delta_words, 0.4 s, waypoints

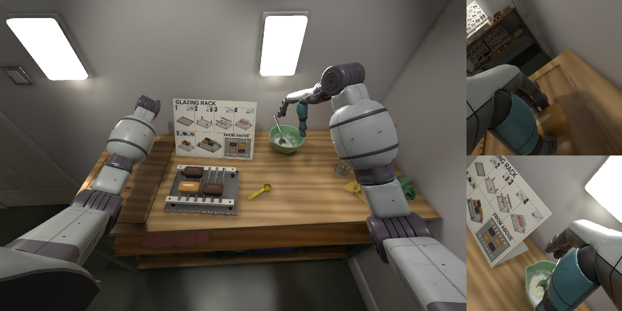R 240 444 600, 0 100 0, -43 0 90, 119, tips 21 -14 152, 30 130 154, 6 130 155. L -478 639 694, 0 100 0, 100 0 -2, 40, tips 21 -27 153, 34 -88 155, 9 -88 154. Base. Camera 726, 0 73 68, 100 0 0

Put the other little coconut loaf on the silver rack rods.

R down 1t500500500i500500500m500500500 L up 21 tipaway 0 close 16t501492498i500504499m500504499 B500500500
